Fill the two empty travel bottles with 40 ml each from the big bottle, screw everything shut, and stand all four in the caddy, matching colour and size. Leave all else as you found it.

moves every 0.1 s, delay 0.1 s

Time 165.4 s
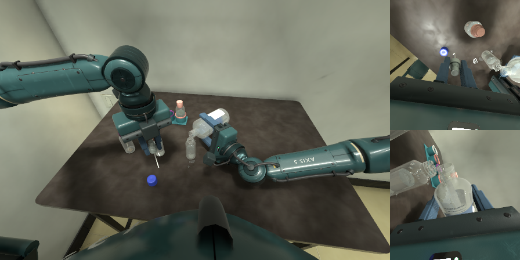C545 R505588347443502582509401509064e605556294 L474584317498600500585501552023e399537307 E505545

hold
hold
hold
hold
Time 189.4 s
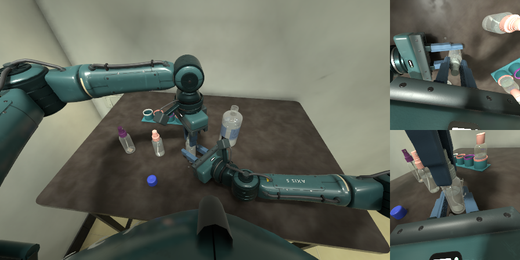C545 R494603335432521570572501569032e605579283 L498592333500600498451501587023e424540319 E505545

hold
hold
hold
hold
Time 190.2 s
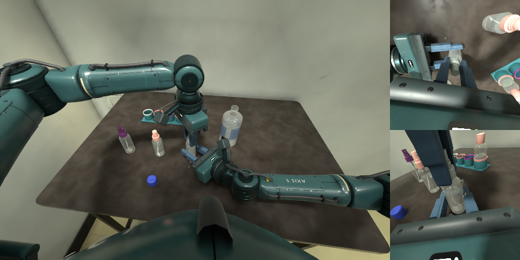C545 R494603335432521570572501569032e605579283 L498592333500600498451501587023e424540319 E505545

hold
hold
hold
hold
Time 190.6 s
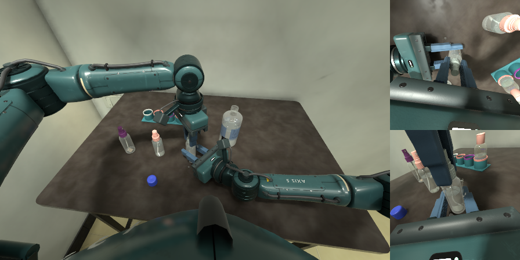C545 R494603335432521570572501569032e605579283 L498592333500600498451501587023e424540319 E505545

hold
hold
hold
hold
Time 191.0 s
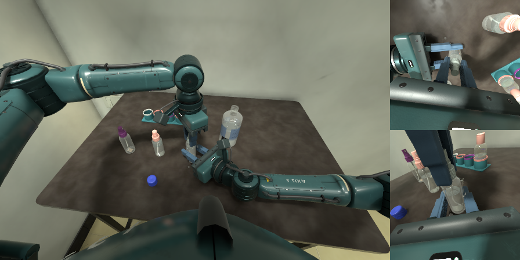C545 R494603335432521570572501569032e605579283 L498592333500600498451501587023e424540319 E505545

L500502500500499500514
L500502500500499500511
hold
L501499500
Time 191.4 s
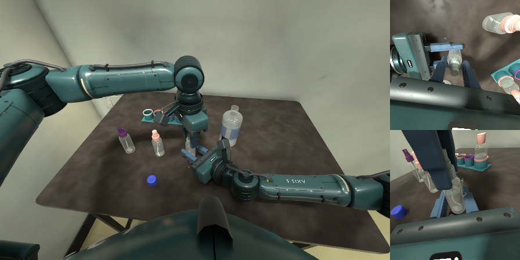C545 R494603335432521570572501570032e605579283 L498593333500600498451501587036e424541319 E505545

L501499500500492500500
L500499500500471500500
L499500500500453500500
L499500500500446500500e499497499
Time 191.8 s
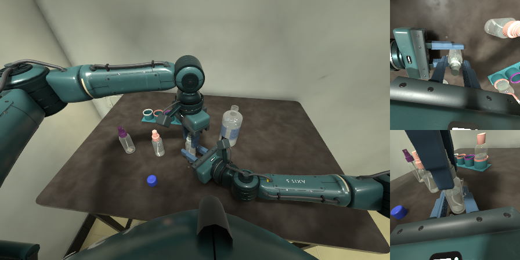C545 R494603335432520570572501570032e605579283 L498593333500600498437501577034e424541319 E505545

L500500500500444500500
L500500500500444500500
L500500500500444500500
L500500500500444500500
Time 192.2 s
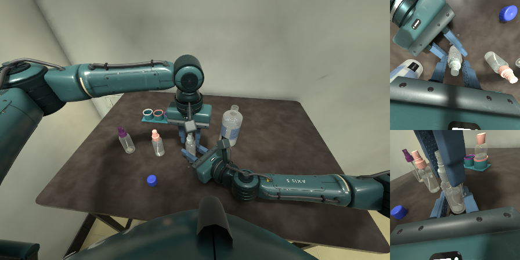C545 R494603335432521570572501570032e605579283 L497592333501600499400501509034e424540319 E505545

L500500499500444500500e501497500
L500500500500444500500
L500500500500444500500
R500500500 L500500501500444500500
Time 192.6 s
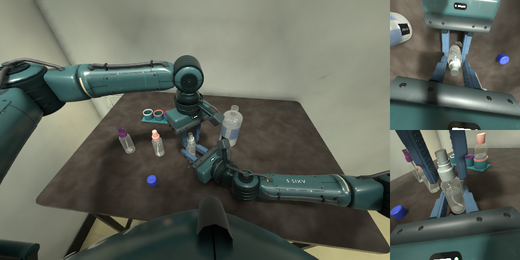C545 R494603335432521570572501570032e605579283 L496592332502600500425502434034e424540318 E505545

L500500500500444500500e501498500
L501500500500445500500
L500500500499445500500
L500500501499444500500
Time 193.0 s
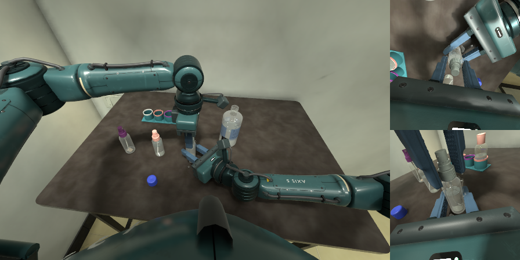C545 R494603335432521570572501570032e605579283 L497592331501600502495502400034e424540318 E505545

L500500500500444500500e501497500
L500500500500444500500
L500499500500444500500
L500499500500444500500
